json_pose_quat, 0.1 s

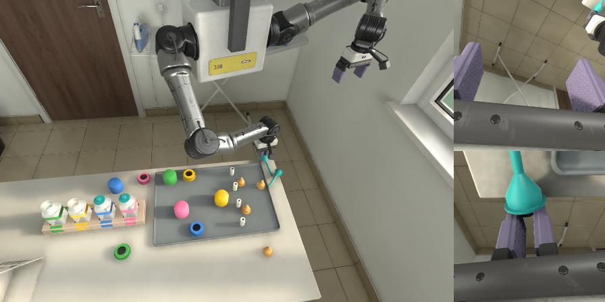R 299 87 26, 0 0 -100, -9 -100 0, 13. L 355 346 429, 0 0 -100, 0 -100 0, 94. Base. Camera 932 -425 940, -58 30 -76, 40 92 5
{"right": {"position": [0.299, 0.087, 0.026], "rotation": [0.002, -0.999, 0.043, -0.001], "gripper": 0.013}, "left": {"position": [0.355, 0.346, 0.429], "rotation": [0.000, 1.000, 0.001, 0.000], "gripper": 0.094}, "base": [0.000, 0.000, 0.000]}

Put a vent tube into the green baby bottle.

{"right": {"position": [0.299, 0.087, 0.040], "gripper": 0.008}}
